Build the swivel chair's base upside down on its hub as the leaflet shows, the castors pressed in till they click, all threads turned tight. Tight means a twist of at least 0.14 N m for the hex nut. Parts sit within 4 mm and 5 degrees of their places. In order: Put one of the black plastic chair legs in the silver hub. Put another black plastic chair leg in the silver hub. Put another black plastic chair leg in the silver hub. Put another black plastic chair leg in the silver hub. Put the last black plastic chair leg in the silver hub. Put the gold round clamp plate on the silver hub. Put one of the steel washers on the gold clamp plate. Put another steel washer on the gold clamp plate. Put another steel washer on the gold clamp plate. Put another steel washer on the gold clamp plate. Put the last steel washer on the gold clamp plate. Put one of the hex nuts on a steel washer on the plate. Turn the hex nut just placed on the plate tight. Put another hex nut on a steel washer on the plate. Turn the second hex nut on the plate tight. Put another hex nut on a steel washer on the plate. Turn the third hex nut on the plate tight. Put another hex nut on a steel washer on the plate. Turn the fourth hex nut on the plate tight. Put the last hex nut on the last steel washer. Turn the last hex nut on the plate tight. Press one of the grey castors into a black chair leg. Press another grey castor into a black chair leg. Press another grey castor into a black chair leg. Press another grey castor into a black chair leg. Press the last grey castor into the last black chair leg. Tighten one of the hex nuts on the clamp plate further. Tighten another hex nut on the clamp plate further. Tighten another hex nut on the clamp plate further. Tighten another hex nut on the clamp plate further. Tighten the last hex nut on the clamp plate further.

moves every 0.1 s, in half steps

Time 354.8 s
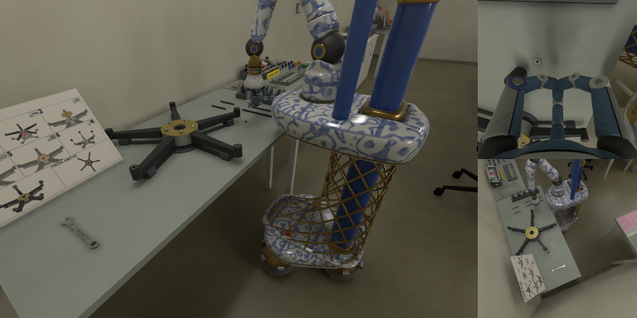C534 R515604513500600500545500411000t500494633i507505633m494505633e546466505

B486493500
hold
hold
Rt500503498
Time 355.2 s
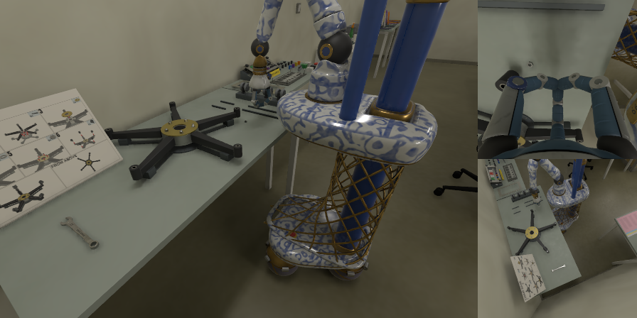C534 R519604512500600500545500411000t500494633i507505633m494505633e550466505

hold
hold
Rm503498498
hold
Rt500502498m503499498
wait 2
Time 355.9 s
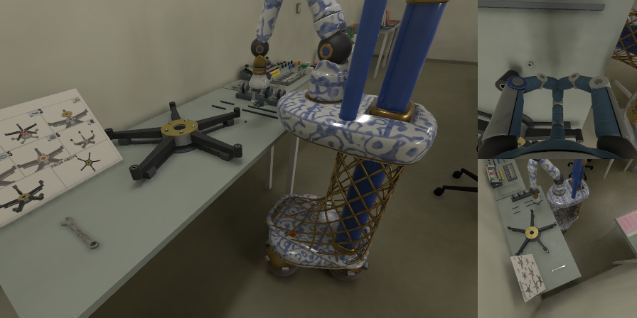C534 R519604512500600500545500411000t500493633i507505633m494505633e550466505

R486500508500504500500t500501498i498498498m502499498
R468504518500508500500t500494499i503501499m496503499
R448522527500512500500t500487500i509504500m490506500
R437540532500516500500t500486500i510506501m489507500
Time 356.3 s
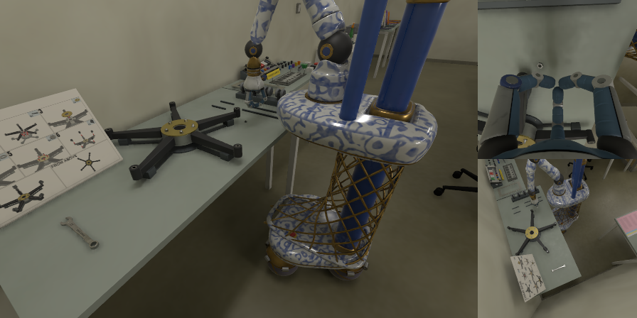C534 R511607516500600500539500408012t500485633i511507632m488508632e546469507

R442554532500516500500t500491500
R456556524501514502500m496502500
R476548512i502501500
R491536504501504502500
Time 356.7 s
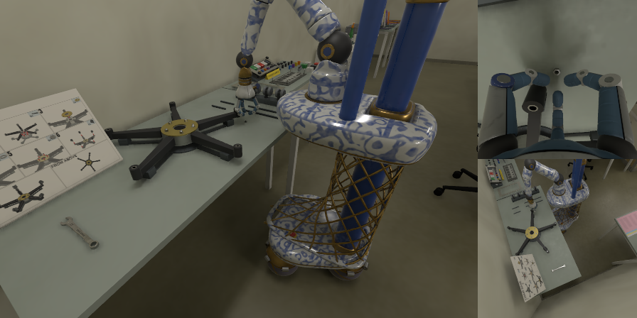C534 R503618520500600500531499405025t500479633i517510633m482511632e535479513

R498520501t500501500
Rm500499500
hold
Rt500501500
R500502500
